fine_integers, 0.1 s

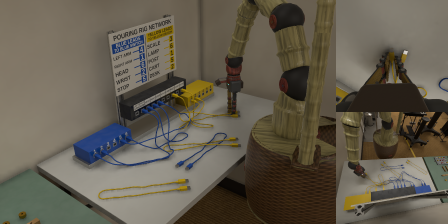R 381 -434 21, 0 1 -100, -54 84 1, 14. Base. Camera -66 1212 864, 40 -80 -44, -90 -42 -6
38071,-43353,2054,8780,-30151,-100,1361,0,0,0

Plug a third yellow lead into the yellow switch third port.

38096,-43318,2070,8779,-30148,-109,2861,2,1,-1
